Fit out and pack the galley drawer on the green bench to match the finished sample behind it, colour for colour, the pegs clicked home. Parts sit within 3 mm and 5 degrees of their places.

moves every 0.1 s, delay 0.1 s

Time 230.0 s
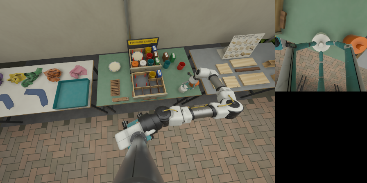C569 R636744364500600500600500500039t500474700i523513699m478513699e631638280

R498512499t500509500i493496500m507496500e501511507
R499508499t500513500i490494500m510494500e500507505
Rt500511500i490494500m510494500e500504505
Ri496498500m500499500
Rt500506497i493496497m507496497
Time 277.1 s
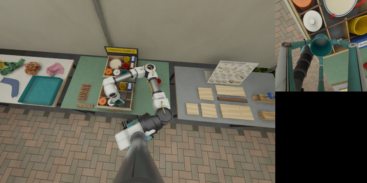C569 R450729320502600502584498554072t500458699i537522699m463521699e524666367

Ri475483494m525485494
hold
R501500501
R502500501
R503500501
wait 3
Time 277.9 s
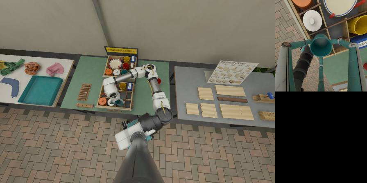C569 R451730320501600502584498554072t500458699i537522699m463521699e525666367

hold
R501510501
R501520500
R501531500
R501534501
R501535501
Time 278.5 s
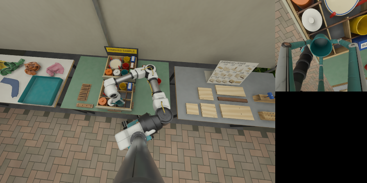C569 R451734320502600501584498554072t500458699i537522699m463521699e525669367

R501532501
R501526501
R500519501
R500511501i475482493m525484494
hold
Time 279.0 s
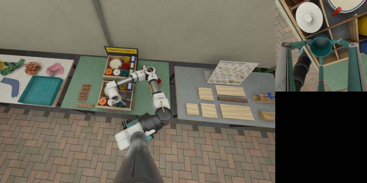C569 R451746320502600501584498554072t500458699i537522699m463521699e526675366

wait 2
R500503500t500509499i487491498m513492498
Rt500501500i500500501m500500501
Rt500499500i501501500m499500500
R500501501t500498500i501500500m499500500
R500498501t500498500i501500500m499501500
